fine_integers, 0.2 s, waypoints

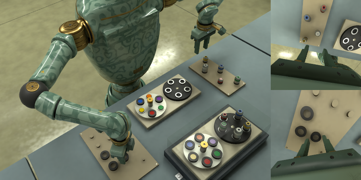R 496 -318 884, 0 0 -100, -64 77 0, 44. L 317 261 985, -1 0 -100, 0 -100 0, 47. Camera 936 -494 1764, -58 34 -74, 58 81 -8
49603,-31773,88432,-10717,29488,-41,4416,31652,26074,98528,-31409,10,86,4734

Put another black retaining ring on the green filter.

49543,-31767,87783,-10713,29468,-50,4416,31651,26079,98523,-31410,13,86,4734
